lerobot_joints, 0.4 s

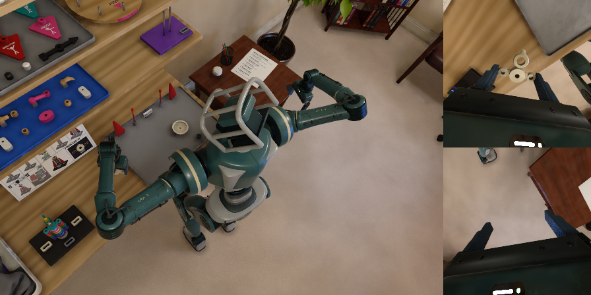R joints 44 137 -68 126 111 -62 90, 169 -518 226, 0 0 -100, 98 -17 0, 110. L joints 53 106 -59 129 -86 80 -12, 278 422 198, 0 0 -100, -61 -79 0, 74. Torso joints 373. Base. Camera -331 508 1553, 31 -36 -88, -54 -83 15
{"right_j1.pos": 43.8, "right_j2.pos": 137.1, "right_j3.pos": -67.9, "right_j4.pos": 125.9, "right_j5.pos": 110.9, "right_j6.pos": -61.9, "right_j7.pos": 90.1, "right_grip.pos": 100, "left_j1.pos": 52.8, "left_j2.pos": 105.8, "left_j3.pos": -59.3, "left_j4.pos": 129.0, "left_j5.pos": -85.8, "left_j6.pos": 79.7, "left_j7.pos": -12.3, "left_grip.pos": 68, "t1.pos": 372.9, "forward.pos": 0.0, "left.pos": 0.0, "turn_left.pos": 0.0}

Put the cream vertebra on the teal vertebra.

{"right_j1.pos": 43.7, "right_j2.pos": 137.1, "right_j3.pos": -67.8, "right_j4.pos": 125.9, "right_j5.pos": 111.0, "right_j6.pos": -62.0, "right_j7.pos": 90.1, "right_grip.pos": 100, "left_j1.pos": 54.6, "left_j2.pos": 115.5, "left_j3.pos": -62.3, "left_j4.pos": 112.9, "left_j5.pos": -78.5, "left_j6.pos": 80.1, "left_j7.pos": -10.5, "left_grip.pos": 59, "t1.pos": 372.5, "forward.pos": -0.1, "left.pos": 0.1, "turn_left.pos": 0.0}
